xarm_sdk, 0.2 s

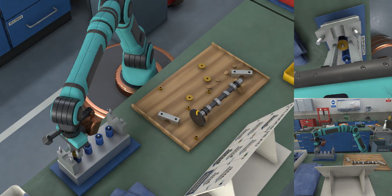R 231 -812 121, 0 0 -100, -94 34 0, 28. Camera 888 -1549 1533, -29 57 -77, 90 43 -2
arm.set_servo_cartesian([230.6, -811.8, 120.8, -179.9, -0.1, -109.6])
arm.set_gripper_position(213)

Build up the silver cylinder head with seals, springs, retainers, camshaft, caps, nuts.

arm.set_servo_cartesian([230.0, -811.3, 122.2, -179.9, 0.0, -109.6])
arm.set_gripper_position(329)
